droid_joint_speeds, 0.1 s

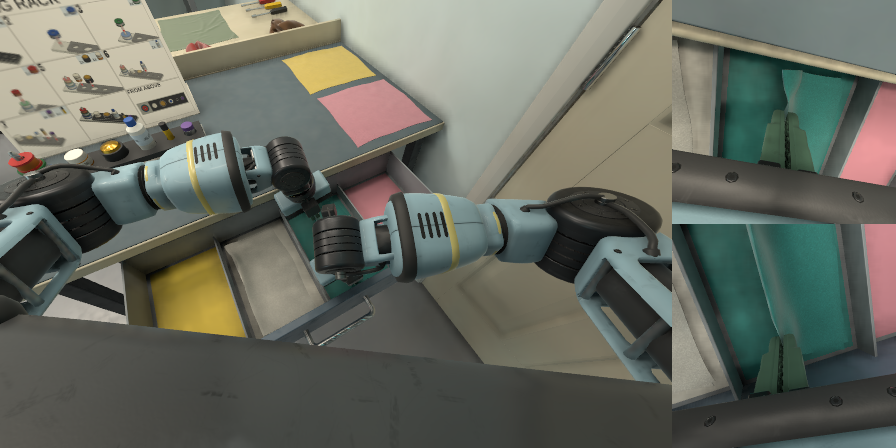R joints 102 11 -99 108 -126 91 -114, 417 5 733, 26 -7 -96, 53 -82 21, 2. L joints 98 29 -86 94 63 -74 101, 551 98 732, 19 -12 -97, 54 -81 21, 2. Torso joints 356. Base. Head 6 57. Camera 201 7 1243, 54 5 -84, 10 -100 0

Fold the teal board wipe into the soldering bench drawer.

[-0.06, -0.07, -0.06, -0.06, -0.06, -0.03, 0.04, 1.00, -0.04, 0.07, -0.06, 0.06, -0.05, 0.07, 0.02, 1.00, 0.000, 0.000, 0.000, 0.00, 0.00, 0.00]
